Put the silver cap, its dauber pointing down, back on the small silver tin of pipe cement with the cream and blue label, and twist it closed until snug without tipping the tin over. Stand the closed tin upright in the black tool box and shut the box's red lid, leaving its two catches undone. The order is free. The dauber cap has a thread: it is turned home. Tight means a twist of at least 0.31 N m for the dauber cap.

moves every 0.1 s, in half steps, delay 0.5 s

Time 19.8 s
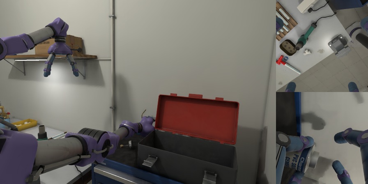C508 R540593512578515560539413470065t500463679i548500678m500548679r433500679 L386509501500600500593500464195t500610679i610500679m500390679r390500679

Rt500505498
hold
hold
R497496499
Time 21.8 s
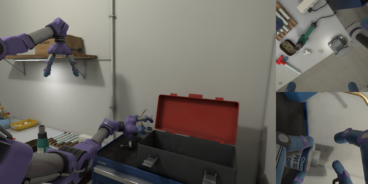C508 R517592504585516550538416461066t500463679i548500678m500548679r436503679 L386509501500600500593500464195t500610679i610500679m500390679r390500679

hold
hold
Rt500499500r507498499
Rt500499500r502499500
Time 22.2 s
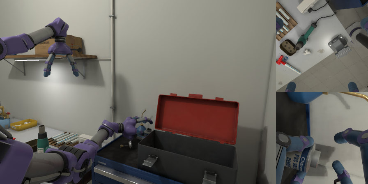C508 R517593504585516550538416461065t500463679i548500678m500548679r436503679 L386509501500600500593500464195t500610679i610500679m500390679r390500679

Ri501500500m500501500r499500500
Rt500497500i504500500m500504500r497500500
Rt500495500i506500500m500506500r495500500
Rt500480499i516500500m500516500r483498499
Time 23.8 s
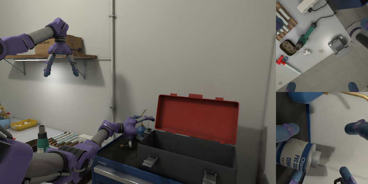C508 R517593504585516550538416461130t500425679i574500679m500575679r420500679 L386509501500600500593500464195t500610679i610500679m500390679r390500679

R470480501452500516500
R472476507448492522500
R477478508450482526500
R485486502454476528500
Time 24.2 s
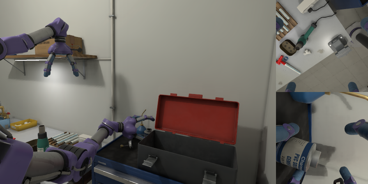C508 R516593504586522547540414468130t500425679i574500679m500575679r425500679 L386509501500600500593500464195t500610679i610500679m500390679r390500679

R490496494457470529500
R491500489458464528500
R491500484462460526500
R490488483465456524500
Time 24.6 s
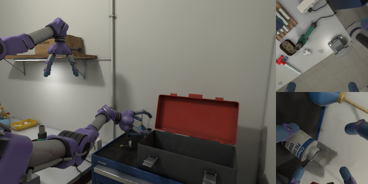C508 R510590505578548539552414502130t500425679i574500679m500575679r425500679 L386509501500600500593500464195t500610679i610500679m500390679r390500679

R487478485467452523500
R484474484471448521500
R482476480473444522500
R482482476475442521500
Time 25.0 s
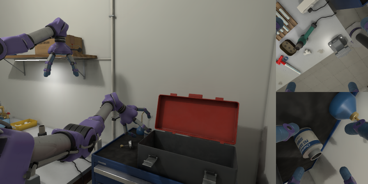C508 R506590503557573538561431540130t500425679i574500679m500575679r425500679 L386509501500600500593500464195t500610679i610500679m500390679r390500679

R481484474480440521500
R482488471484438520500
R486490467487436519500
R490494462489434518500
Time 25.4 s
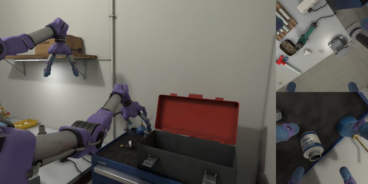C508 R502586499531587537547452574130t500425679i574500679m500575679r425500679 L386509501500600500593500464195t500610679i610500679m500390679r390500679

R494494457494432517500
R496494456497432520500
R495496455502432520500
R491496455505430520500
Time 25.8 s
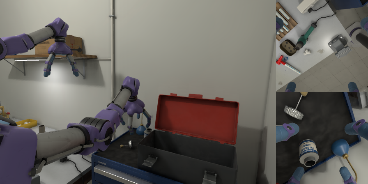C508 R497584493503594534514466593130t500425679i574500679m500575679r425500679 L386509501500600500593500464195t500610679i610500679m500390679r390500679

R487498457506434519500
R487510468506450515500
R489524481503468510500
R492522491501484506500
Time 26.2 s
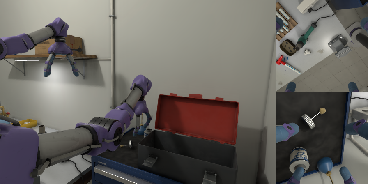C508 R494582484476593527471467590130t500425679i574500679m500575679r425500679 L386509501500600500593500464195t500610679i610500679m500390679r390500679

hold
hold
hold
hold
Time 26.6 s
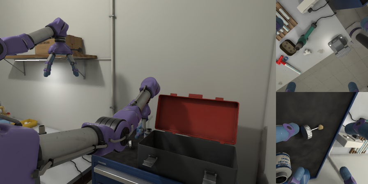C508 R490584477458589519444459572130t500425679i574500679m500575679r425500679 L386509501500600500593500464195t500610679i610500679m500390679r390500679

hold
R497522502497498499500t500505500i494500500m500494500r506500500
R492544502497496499500t500511500i488500500m500488500r512500500
R486564503497494499500t500511500i488500500m500488500r512500500
R484570504498496501500t500512500i488500500m500488500r512500500
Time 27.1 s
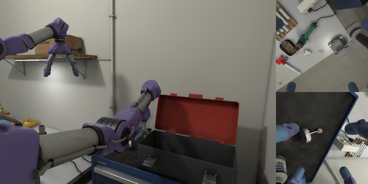C508 R490585476457588518443458570130t500425679i574500679m500575679r425500679 L386509501500600500593500464195t500610679i610500679m500390679r390500679

R487560505t500503500i496500500m500496500r504500500
R491544505500500500500t500511498i485500497m500485497r515500497
R495528503t500503499i496500499m500496499r504500499
R495518503t500511498i485500497m500485497r515500497
Rt500499501i504500502m500504502r497500502
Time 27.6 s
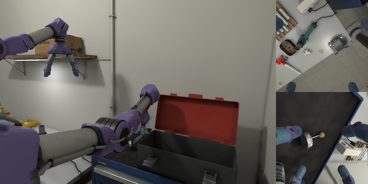C508 R488595477456589515440459569109t500435679i564500679m500564679r435500679 L386509501500600500593500464195t500610679i610500679m500390679r390500679

Rt500498501
R500500500m500507502r493500502
hold
Ri501500500
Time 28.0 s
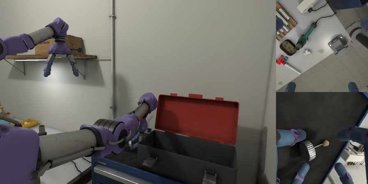C508 R486604477456589514440459569090t500444678i553500677m500554677r446500677 L386509501500600500593500464195t500610679i610500679m500390679r390500679

Rt500512500r505500502
hold
hold
Rr506500501
